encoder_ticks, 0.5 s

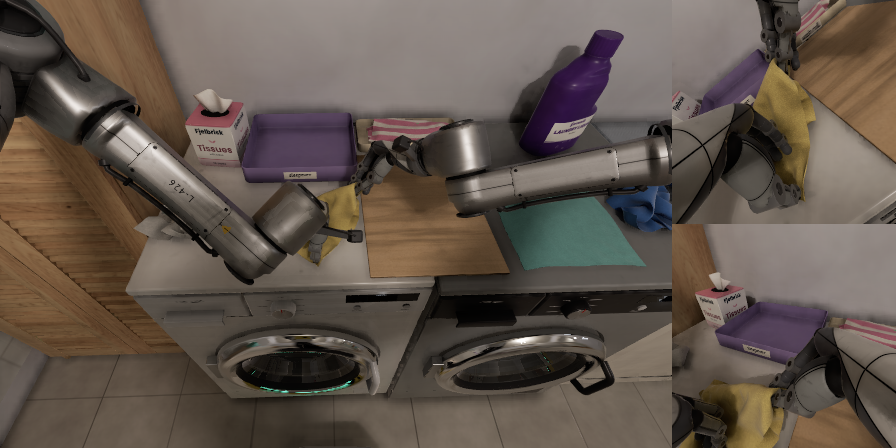R joints 80 59 -101 115 24 -25 123, 635 -45 94, -9 58 -81, 99 15 0, 0, tips 17 42 135, 26 53 135, 6 53 136, -11 51 132. L joints 97 39 -121 130 32 -68 132, 533 35 24, -1 0 -100, -100 5 1, 39, tips 14 -23 134, 25 -78 135, 7 -79 135, -11 -79 132. Torso joints 705. Base. Head 0 49. Camera 135 -1 550, 66 0 -76, 0 -100 0
2958,2716,898,3355,2317,1762,3444,0,17,42,135,26,53,135,6,53,136,-11,51,132,3157,2488,671,3529,2408,1273,3550,39,14,-23,134,25,-78,135,7,-79,135,-11,-79,132,705,0,0,2048,2048,2603

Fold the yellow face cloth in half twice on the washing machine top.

2956,2716,897,3354,2315,1762,3444,0,21,75,121,21,36,127,6,43,131,-11,52,132,3149,2487,669,3526,2397,1272,3550,39,14,-23,134,25,-78,135,7,-79,135,-11,-79,132,705,0,0,2048,2048,2603
